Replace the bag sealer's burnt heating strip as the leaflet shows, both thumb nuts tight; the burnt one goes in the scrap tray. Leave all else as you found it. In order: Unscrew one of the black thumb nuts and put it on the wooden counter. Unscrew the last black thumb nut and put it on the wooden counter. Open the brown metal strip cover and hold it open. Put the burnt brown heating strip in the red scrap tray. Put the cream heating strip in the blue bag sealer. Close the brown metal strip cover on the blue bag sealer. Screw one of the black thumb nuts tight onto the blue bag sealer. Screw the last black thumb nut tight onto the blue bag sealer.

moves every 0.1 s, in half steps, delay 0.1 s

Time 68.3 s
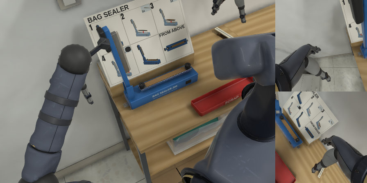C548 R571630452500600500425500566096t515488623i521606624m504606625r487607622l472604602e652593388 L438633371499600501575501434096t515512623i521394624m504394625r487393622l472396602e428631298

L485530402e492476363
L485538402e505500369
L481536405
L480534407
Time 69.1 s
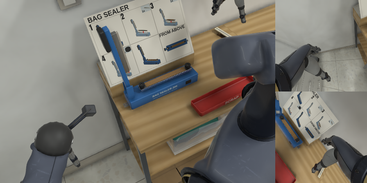C548 R571629452500600500425500566096t515488623i521606624m504606625r487607622l472604602e653592389 L429649326500600500575500434096t515512623i521394624m504394625r487393622l472396602e437630234

L480530412
L484526419
R500500500 L489520438
L494516460
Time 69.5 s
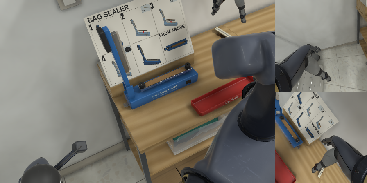C548 R571629452500600500425500566096t515488623i521606624m504606625r487607622l472604602e653592388 L426654308500600500575500434096t515512623i521394624m504394625r487393622l472396602e455622214

L497510480
L497504492
hold
hold
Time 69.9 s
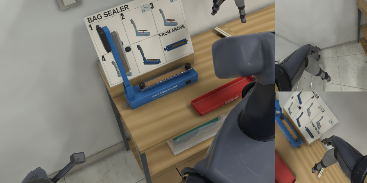C548 R571629452500600500425500566096t515488623i521606624m504606625r487607622l472604602e653592388 L425656306500600500575500434096t515512623i521394624m504394625r487393622l472396602e459620211

hold
B499500495
B497500484
B494500467
R504500501 L503498501 B492500452
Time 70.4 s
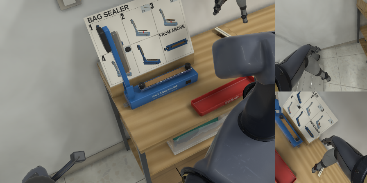C548 R574629451500600500426500567096t515488623i521606624m504606625r487607622l472604602e655592386 L425656308500600500574500433096t515512623i521394624m504394625r487393622l472396602e457620213

R506500500 B490501441
R504500499 B488501434
L501500502 B487501431
B487501433
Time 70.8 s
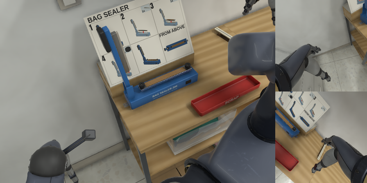C548 R606629442500600500441500580096t515488623i521606624m504606625r487607622l472604602e673592358 L432656331500600500559500419096t515512623i521394624m504394625r487393622l472396602e442621234

B488501438
B490501446
B493500458
L497500499 B496500474
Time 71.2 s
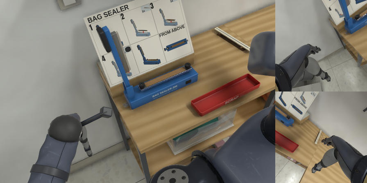C548 R631629429500600500455500589096t515488623i521606624m504606625r487607622l472604602e682592339 L441655348500600500545500411096t515512623i521394624m504394625r487393622l472396602e436621248

R496500501 B498500490
R494500502 L497500499
hold
hold
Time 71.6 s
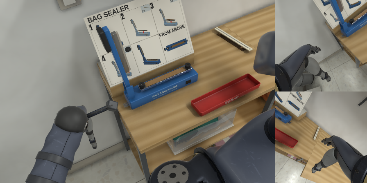C548 R636629424500600500459500591096t515488623i521606624m504606625r487607622l472604602e684592333 L443655352500600500541500409096t515512623i521394624m504394625r487393622l472396602e434621252

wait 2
Lr500502500
Li501500500m501500500r500520501l501508504
Li502500500r501552487l503537506
Lm502500500r502563458l507561486
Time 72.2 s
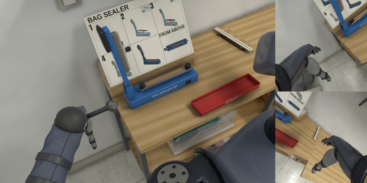C548 R636629424500600500459500591096t515488623i521606624m504606625r487607622l472604602e684592333 L443655352500600500541500409096t515512623i522394624m504394625r487405623l472400605e434621252

Li502500500r502544447l507556457
Lr502516459l505528452
Lr501502485l501504470
Lr500500498l500500493
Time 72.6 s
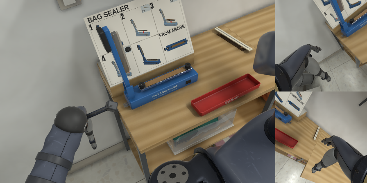C548 R636629425500600500459500591096t515488623i521606624m504606625r487607622l472604602e684592333 L443655352500600500541500409096t515512623i524395624m506394625r490460570l479462565e434621252

Lr500500498l500500498
Rr500499500 Lr500500498l500500498
Ri501500500m501500500r500480501l501492504 Lr500500498l500500498
Ri502500500m502500500r501448487l503463506 Lr500500498l500500499
Rr502436457l507439486
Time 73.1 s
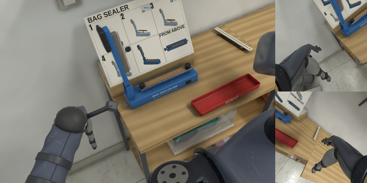C548 R636629424500600500459500591096t515488623i522606624m504606625r487596623l472600605e684592333 L443655352500600500541500409096t515512623i524395624m506394625r490460568l479461560e434621252

Ri502500500r502456447l507444457
Rr502484459l505472452
Rr501498485l501496470
Rr500500498l500501493
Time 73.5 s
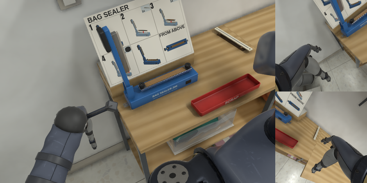C548 R636629424500600500459500591096t515488623i524605624m506606625r490540572l480538570e684592333 L443655352500600500541500409096t515512623i524395624m506394625r490460566l479461560e434621252

R496502501t500501500i500499500m500499500r500500498l500500498 Lt500496501i500507501m500504500
R482506502500502500500r500501497l500500498 Lt500495501i500508501m500505500
R460512508500506500500t500504501i500497501m500496500 Lt500492501i500510501m500509500
R433520513500508500500r500500498 Lt500487501i500510500m500512500
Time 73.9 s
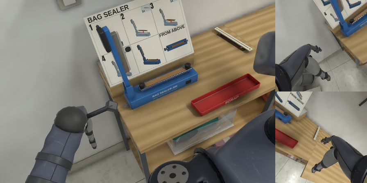C548 R634630425500600500460500592096t515489623i524604624m506605625r490540567l479539560e683590335 L443655352500600500541500409093t515508624i524402625m506398625r490460566l479461560e434621252

R410526517500510500500t500506501i500494501m500496500 Lt500489500i500505500m500512500
R402528515500512500500t500504501i500498500m501500500e465446563 Lt500495500i500504500m500505500
R402528515500514500500t500512502i500495501m500496500r500500499l500500499e453438565 Li500499500
R403528513501514502500t500503500i500498500r500501500l501500500e441436567 Lt500494500i500505500m500504500r500500499l500500499
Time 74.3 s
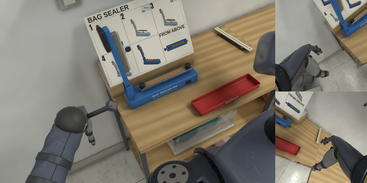C548 R615636429501600499468501595091t515495624i524600625m506602625r490540566l479539559e676579349 L443655352500600500541500409073t515497624i524409626m506409625r490460566l479461560e434621252

R403528513501512502500t500503500i500495500m500495500r500501500l500500501e431438569 Lt500498500i500502500m500502500l501500500
R403528513503512501500t500500499m500495500r500500501l500500501e433458581 Lt500491500i500504500m500504500l500500499
R401530514501512502500t500502499i500497499m500495500e439482593 Lt500502500i500499500m500499500l500500501
R402530515501512502500t500503500i500496500m500495500e435494599
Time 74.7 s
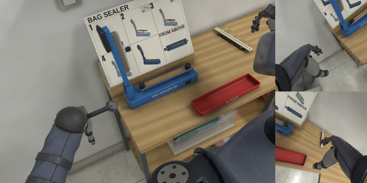C548 R596641431501600500476501597082t515499625i524595626m506597625r490541566l479539560e665570362 L443655352500600500541500409067t515494625i524412626m506411625r490460566l479461559e434621252

R404530517501514502500t500504500i500495500m500495500e428502597
R402528517501514502500t500505500i500494500m500495500r500500499e420508594
R400528518501512502500t500508500i500495500m500495500e415516591
R402530517503512501500t500504500i500495500m500495500e413524585
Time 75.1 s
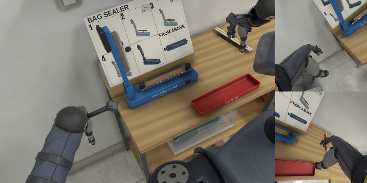C548 R572649435501600499487501599070t515504624i524588625m506590625r490540566l478539560e644571388 L443655352500600500541500409070t515496625i524411626m506411625r490460566l478461560e434621252

R403530515501512502500t500504500i500495500m500495500e411534578
R405528514500512500500t500504500i500495500m500495500e412540569
R408528515500510500500t500505500i500495500m500495500e422568574
R416532515501508502500i500495500m500495500e442608582
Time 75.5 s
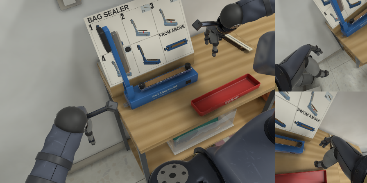C548 R553654439501600499495501600060t515509624i524583625m506585625r490540566l478539560e629577401 L443655352500600500541500409070t515496625i524411626m506411625r490460566l478461560e434621252

R438534515501508502500t500504500i500495500m500495500e458628574
R469524513t500504500i500496500m500495500e479592543
Rt500504500e497540516
Rt500504500i500498500
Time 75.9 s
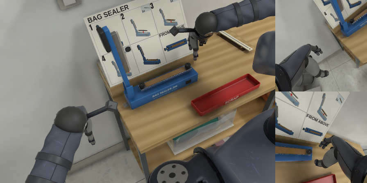C548 R539661442500600499500501600048t515515624i524577625m506578625r490540566l478539560e619600415 L443656353500600500541500409070t515496625i524411626m506411625r490460566l478461560e434621252

R501500496t501514498i500492499m500493498r500500498l500500498
Rt500503500i500498500m500498500r499500500l501500500
R501508502t500501500i500498500m500498500r500500501
R501512504501500502500t499499500i500499500m500500501r500500501
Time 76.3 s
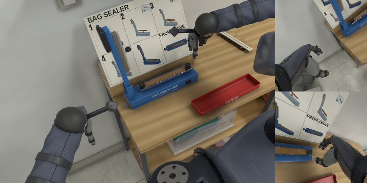C548 R539661442500600500500500600035t516523624i524572625m506573625r490540565l479539559e620600415 L443655352500600500541500409070t515496625i524411626m506411625r490460566l478461560e434621252

Rt500499500i500500501
Ri500501500e499494498
Ri500501500
hold
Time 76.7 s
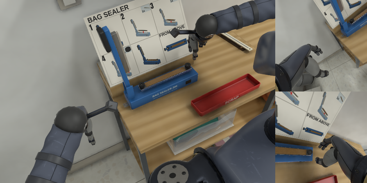C548 R539662442499600500500500600037t515522624i524573626m506573625r490540566l479539560e620600415 L443655352500600500541500409070t515496625i524411626m506411625r490460566l478461560e434621252

hold
R511494496t500507500i500492500m500495500e508484493
R527486493t500509500i500490500e523470486
R547472488t500504500i500495500m500495500e543464478
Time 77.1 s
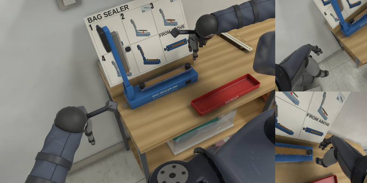C548 R540662442499600500500500600035t515522624i524572625m506572625r490540566l479539560e620598415 L443655352500600500541500409070t515496625i524411626m506411625r490460566l478461560e434621252

R560462485t500503500i500496500m500495500e557460469
R561462487t500502500m500495500e557470469
R550468491m500499500l500500499e552486478
R534478494m500498500l499500500e535496486
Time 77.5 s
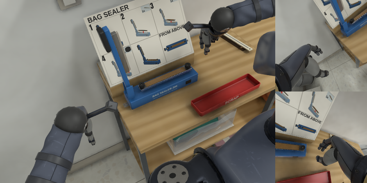C548 R553654439499600500500500600021t515529624i524564625m506565625r490540566l479539560e634590408 L443655352500600500541500409070t515496625i524411626m506411625r490460566l478461560e434621252

R522488497t500502500i500498500l500500499e523502492
R511494496t500506499i500496499m500496499r500500498l500500499e507500495
Rt500501500i500499500m500499500r500501500l501500500
Rt499499500i500502500r500500501
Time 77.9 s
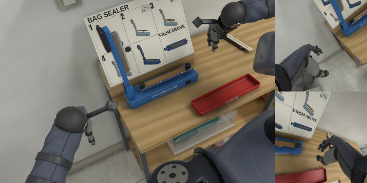C548 R557651438499600500500500600014t516533624i524561625m506562625r490540565l479539559e637590407 L443655352500600500541500409070t515496625i524411626m506411625r490460566l478461560e434621252

hold
hold
R503500501
R508496504
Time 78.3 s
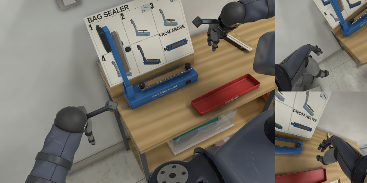C548 R557651438499600500500500600018t515530624i524564625m506563625r490540566l479539559e638590407 L443655352500600500541500409070t515496625i524411626m506411625r490460566l478461560e434621252

R518492509501502497500
R529488511
R538484512501502497500e532494482
R547480513503502497500e538492476
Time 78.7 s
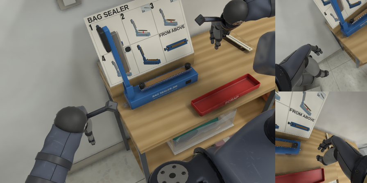C548 R562649440501600501501499600018t515530624i524564625m506563625r490540566l479539559e642590404 L443655352500600500541500409070t515496625i524411626m506411625r490460566l478461560e434621252

R554478515e541494473
R560478513503502497500e551500471
R568476512e556504466
R573478508e560508460
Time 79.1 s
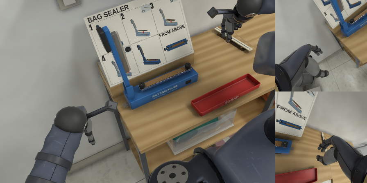C548 R574645443503600503502497600018t515530624i524564625m506563625r490540566l479539559e653590397 L443655352500600500541500409070t515496625i524411626m506411625r490460566l478461560e434621252

R576480505e561516457
R577484501e563524457
R575488495498496501500e563532455
R569492491497492503500e563542455
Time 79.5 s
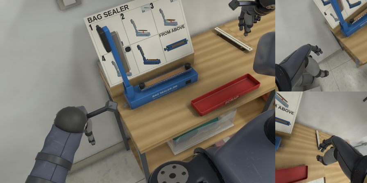C548 R591641443502600503502497600018t515530624i524564625m506563625r490540566l479539559e667595387 L443655352500600500541500409070t515496625i524411626m506411625r490460566l478461560e434621252

R561500487498490505500e559554456
R551508482496488508500e552566461
R540514480495486510500e545574465
R528518482495484510500e534578475
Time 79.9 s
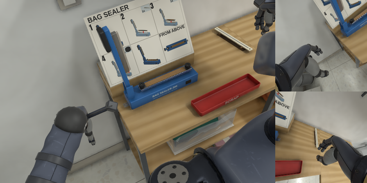C548 R603641440496600500494499600018t515530624i524564625m506563625r490540566l479539559e679609378 L443655352500600500541500409070t515496625i524411626m506411625r490460566l478461560e434621252

R519520487498488511500e523574481
R511524496496494512500
R506526504494500513500
R501530508493504511500e498558507
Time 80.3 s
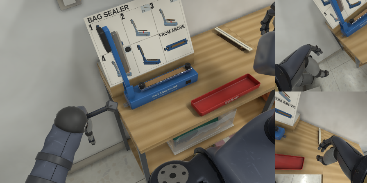C548 R606646438487599497486501599018t515530624i524564625m506563625r490540566l479539559e682625376 L443655352500600500541500409070t515496625i524411626m506411625r490460566l478461560e434621252

R493532509493506511500e490556514
R480528509493502511500e486552520
R469528509493500509500e481546526
R460524508494496506500e475540532
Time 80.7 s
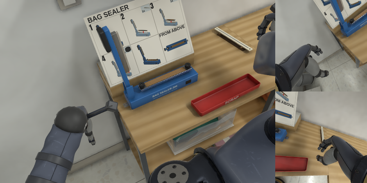C548 R603652439479597492488506599018t515530624i524564625m506563625r490540566l479539559e679636380 L443655352500600500541500409070t515496625i524411626m506411625r490460566l478461560e434621252

R453520504494494506500e468536537
R446516502495492504500e465530540
R439512502499490503500e460520544
R437506501500490500500e460514544
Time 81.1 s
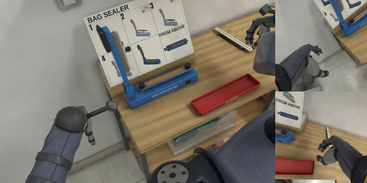C548 R592657440476596487483509598018t515530624i524564625m506563625r490540566l479539559e672643389 L443655352500600500541500409070t515496625i524411626m506411625r490460566l478461560e434621252

R436502499501488497500e458506544
R437498497503488497500e458498542
R441496495504488494500e456490543
R443494495504488494500e459484540
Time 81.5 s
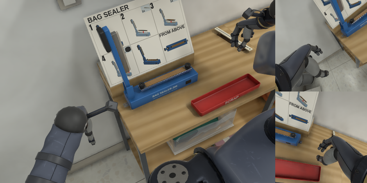C548 R578657440479597486474508596018t515530624i524564625m506563625r490540566l479539559e662643399 L443655352500600500541500409070t515496625i524411626m506411625r490460566l478461560e434621252

R447492495506488492500e459484535
R451490494507488491500e463478532
R455488492507490491500e464474530
R460488495509492490500e467474526
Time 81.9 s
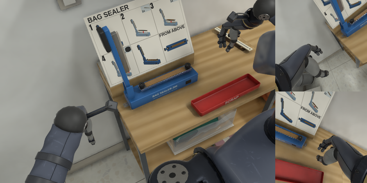C548 R567655439487599489466506594018t515530624i524564625m506563625r490540566l479539559e653638407 L443656352500600500541500409070t515496625i524411626m506411625r490460566l478461560e434621252

R465488495509492490500e467474522
R471490495507494491500e471474519
R478490497508494493500e479472514
R482492496508494493500e479476512
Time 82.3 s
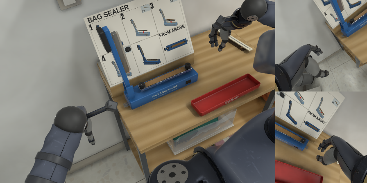C548 R560653438495600495462503592018t515530624i524564625m506563625r490540566l479539559e647632411 L443656352500600500541500409070t515496625i524411626m506411625r490460566l478461560e434620252

R484492497506496494500e484484510
R487494498505498496500e486484507
R491496499503498497500e491490505
R496496499e492492503
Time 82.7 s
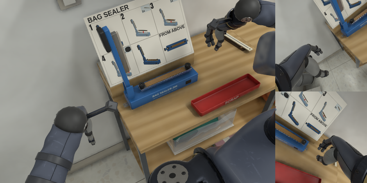C548 R557651438499600499459500591018t515530624i524564625m506563625r490540566l479539559e644629413 L443655352500600500541500409070t515496625i524411626m506411625r490460566l478461560e434621252

R497498499501500497500
hold
R500500500
hold
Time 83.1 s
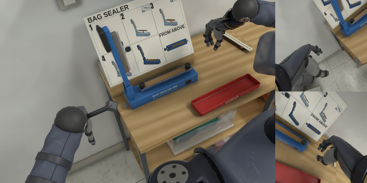C548 R557651438501600500459500591018t515530624i524564625m506563625r490540566l479539559e643628413 L443655352500600500541500409070t515496625i524411626m506411625r490460566l478461560e434620252

hold
R492504501501506502500t500499500i500501500m500502500
R479510501501514502500t500496500i500504500m500505500
R463518504500522500500
R452524508499528498500t500496500i500504500m500504500
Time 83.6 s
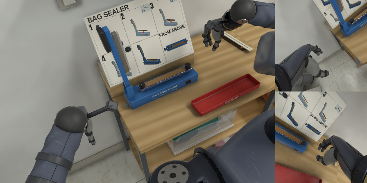C548 R554652438500600500465500594023t515528624i524566625m506566625r490540566l479539559e638629415 L443655352500600500541500409070t515496625i524411626m506411625r490460566l478461560e434620252

R448526508500532500500t500496500i500504500m500504500
R448526508500534500500t500496500i500504500m500504500
R450532509500532500500t500495500i500504500m500504500
R453540512502528499500i500503500m500503500
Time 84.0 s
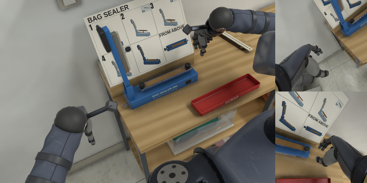C548 R542658440500600499489501599032t515524624i524571625m506571625r490540566l479539559e621631419 L443655352500600500541500409070t515496625i524411626m506411625r490460566l478461560e434620252

R463546515502520499500
R474548516500510500500
R486538514500504500500e489514500
R494526508e500504500
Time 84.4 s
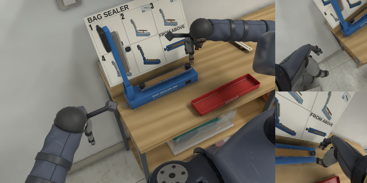C548 R535668444501600499502501600037t514521624i524573625m506573625r490540566l479539559e614635420 L443655352500600500541500409070t515496625i524411626m506411625r490460566l478461560e434620252

R498512505
R499506503
hold
R500500500
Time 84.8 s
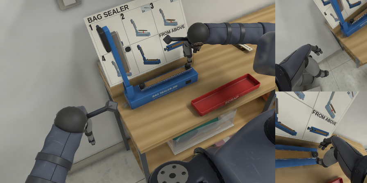C548 R534671445501600500502500600037t514521624i524573625m506573625r490540566l479539559e614635420 L443655352500600500541500409070t515496625i524411626m506411625r490460566l478461560e434621252

hold
hold
R500512500t501500500i500499500m500499500
R500524500t501501500i500499500m501500500
R499530498t501505500i500498500m500498500r500500499
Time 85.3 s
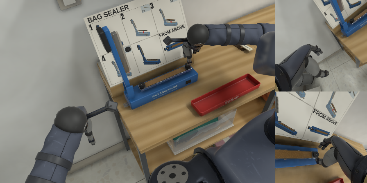C548 R534673445501600500502500600037t515521624i524572625m506573625r490540566l479539559e614637420 L443655352500600500541500409070t515496625i524411626m506411625r490460566l478461560e434621252

R499530498t500503500i500497500m500497500r500500499
R499524498t500501500i500499500m500499500
R500518500t500504499i500497499m500497499l500500499
R500510500t500502500i500498500m500497500r500500501l500500501
